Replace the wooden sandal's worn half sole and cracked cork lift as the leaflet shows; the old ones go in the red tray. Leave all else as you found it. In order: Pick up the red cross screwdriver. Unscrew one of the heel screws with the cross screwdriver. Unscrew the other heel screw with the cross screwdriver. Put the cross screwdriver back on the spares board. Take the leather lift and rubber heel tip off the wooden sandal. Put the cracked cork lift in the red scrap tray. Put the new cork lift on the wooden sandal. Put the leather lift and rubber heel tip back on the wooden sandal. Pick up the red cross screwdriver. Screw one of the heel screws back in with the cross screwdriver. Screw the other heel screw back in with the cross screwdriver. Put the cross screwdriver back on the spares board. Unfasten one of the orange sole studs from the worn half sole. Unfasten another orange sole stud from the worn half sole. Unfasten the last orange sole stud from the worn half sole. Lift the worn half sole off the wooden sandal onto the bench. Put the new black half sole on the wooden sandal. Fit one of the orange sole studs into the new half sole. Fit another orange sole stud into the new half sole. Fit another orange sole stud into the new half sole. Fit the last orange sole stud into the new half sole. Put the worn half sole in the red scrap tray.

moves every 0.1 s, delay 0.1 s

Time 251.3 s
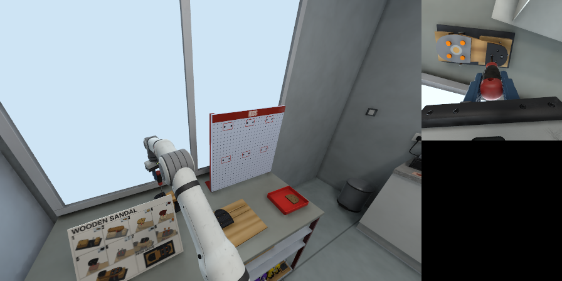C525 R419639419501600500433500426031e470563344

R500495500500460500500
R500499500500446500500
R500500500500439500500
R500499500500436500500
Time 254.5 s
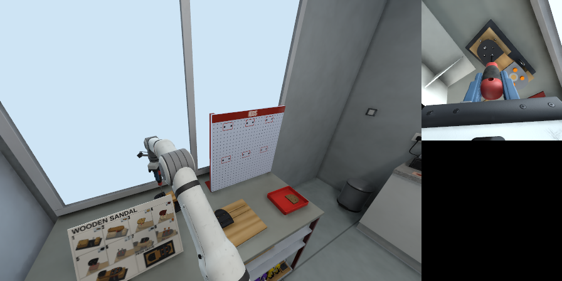C525 R419639420499600501514500599031e470562344

R500502500499565500500
R500502500499565500500
R501502500499565500500
R501502500500566500500
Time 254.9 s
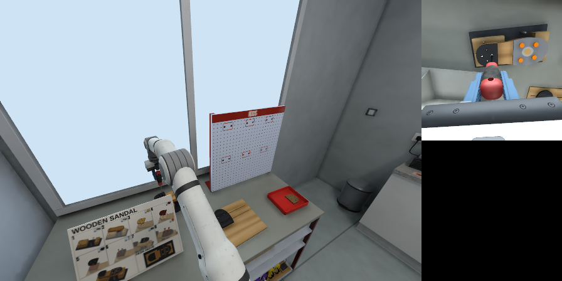C525 R419639420500600501586500552031e470562344

R501502499500566500500
R500502500499565500500
R500502500499565500500
R501502500499565500500
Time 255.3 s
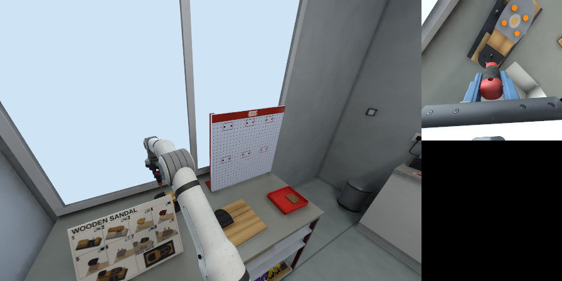C525 R419639420500600501594500465031e470562344

R501502499500565501500
R501502499500565501500
R500502499499566500500
R500502500499566500500
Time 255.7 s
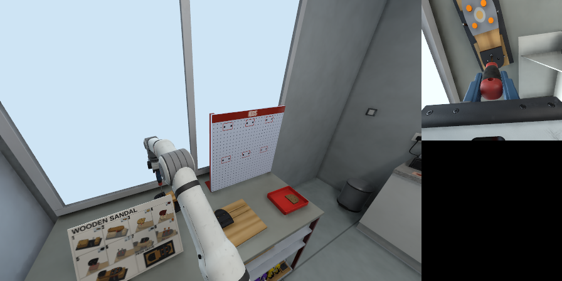C525 R419639420500600501531501405031e470562344

R500502500499565500500
R500502499500561501500
R500502499500554500500
R500502499500534500500
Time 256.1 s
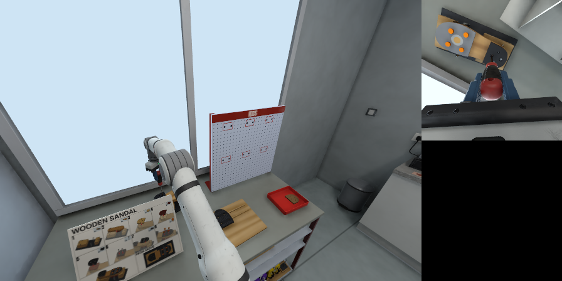C525 R419639420500600500448500415031e470563344

R500502500499515500500
hold
hold
R500502499500500500500
